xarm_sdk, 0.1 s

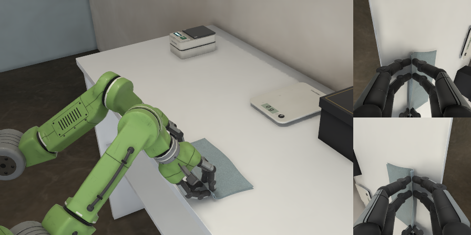R 551 -92 926, 54 0 -84, -84 0 -54, 0, tips 18 -8 148, 18 8 147, -18 8 147, -18 -7 148. L 554 78 926, 54 -1 -84, 84 0 54, 0, tips 19 6 147, 18 -9 147, -18 -7 147, -18 7 147. Camera 187 -792 1599, 34 78 -52, 89 -44 -7
right.set_servo_cartesian([550.9, -92.5, 925.6, -147.1, 0.0, -90.1])
right.set_gripper_position(0)
right.move_thumb(18.3, -7.9, 147.6)
right.move_index(18.4, 7.5, 147.2)
right.move_middle(-18.4, 7.7, 147.3)
right.move_ring(-18.4, -7.1, 147.6)
left.set_servo_cartesian([553.9, 78.0, 926.0, 147.2, 0.2, 89.7])
left.set_gripper_position(0)
left.move_thumb(18.8, 6.2, 146.9)
left.move_index(18.4, -9.0, 146.8)
left.move_middle(-18.4, -7.3, 146.8)
left.move_ring(-18.4, 7.4, 147.1)

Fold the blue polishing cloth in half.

right.set_servo_cartesian([550.4, -92.6, 926.0, -147.1, 0.0, -90.1])
right.move_thumb(18.3, -1.9, 144.1)
right.move_index(18.4, -1.5, 142.2)
right.move_middle(-18.4, -1.3, 142.3)
right.move_ring(-18.4, 1.9, 142.6)
left.set_servo_cartesian([553.6, 78.0, 926.4, 147.2, 0.2, 89.7])
left.move_thumb(18.8, 1.8, 143.9)
left.move_index(18.4, -0.5, 142.3)
left.move_middle(-18.4, 0.7, 142.3)
left.move_ring(-18.4, -0.6, 142.6)
